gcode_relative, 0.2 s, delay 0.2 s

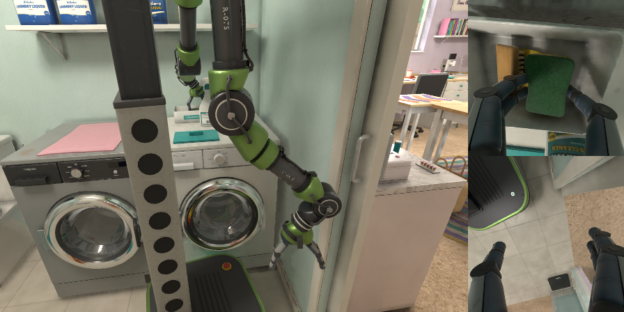R 254 -286 671, 7 -3 -100, 94 -34 8, 126, tips 0 -75 146, 12 74 147, -12 74 147. L 179 767 911, -4 8 -100, 98 -19 -5, 51, tips 0 35 146, 12 -34 147, -12 -32 147. Base. Camera -101 -761 1282, 29 87 -41, 95 -33 -2

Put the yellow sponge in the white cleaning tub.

T2 G91 G1 X0.0 Y-0.5 Z-5.5 A-0.7 B0.2 C0.0 S36.6
